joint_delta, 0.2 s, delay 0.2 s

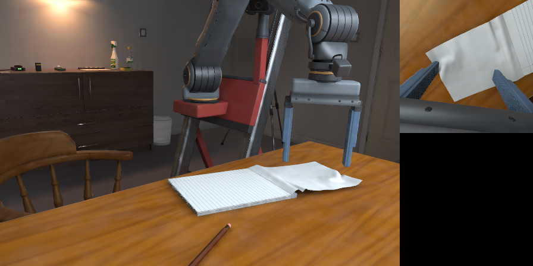R joints -71 38 79 0 63 32, 319 650 48, 0 1 -100, 63 -78 -1, 114. Torso joints 448. Camera 950 1007 264, -63 -74 -24, -77 64 3

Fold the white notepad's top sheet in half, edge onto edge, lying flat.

R516502506498494211500
